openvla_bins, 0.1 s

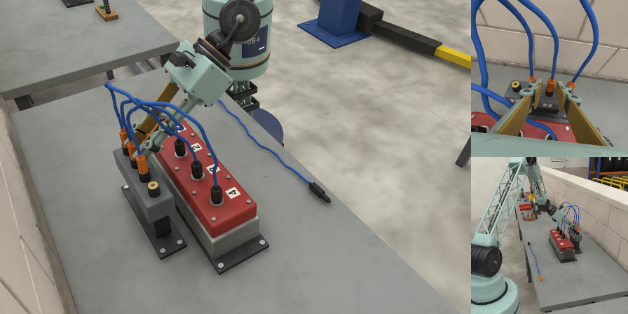R -210 -27 854, -65 75 15, -54 -59 60, 36. Camera 798, 0 -72 -70

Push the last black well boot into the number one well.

134 120 126 128 128 128 47
